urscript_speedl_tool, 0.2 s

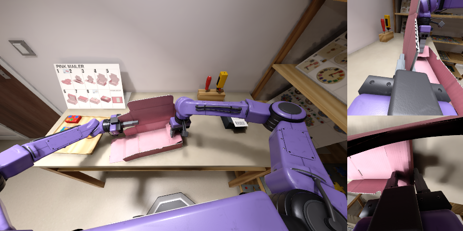R 15 557 335, -16 99 -5, 94 17 29, 44. L -200 495 375, 97 5 23, 22 14 -97, 7. Base. Camera 620, 0 77 64, 100 0 0

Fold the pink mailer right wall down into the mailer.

speedl(in_tool([-0.001, 0.010, 0.018, -0.29, 0.02, 0.06]), a=5) # right
rq_move(142) # right
speedl(in_tool([0.000, 0.000, 0.000, 0.00, 0.00, 0.00]), a=5) # left
rq_move(254) # left
set_base([0.000, 0.000, 0.00])
